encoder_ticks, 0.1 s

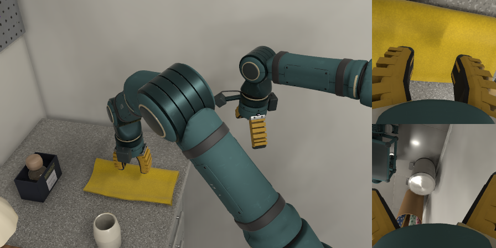R joints -43 66 18 55 -29 79 -51, 475 303 168, 0 0 -100, 92 40 0, 87. L joints 56 23 8 95 -19 46 -39, 394 600 68, 7 1 -100, -1 -100 -1, 45. Torso joints 117. Camera -295 315 782, 77 16 -62, 20 -98 0
1559,2800,2251,2672,1719,2946,1472,87,2683,2309,2144,3124,1833,2569,1609,45,117

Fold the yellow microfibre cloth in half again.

1559,2800,2252,2673,1719,2945,1472,87,2606,2261,2109,3251,1754,2484,1732,43,117
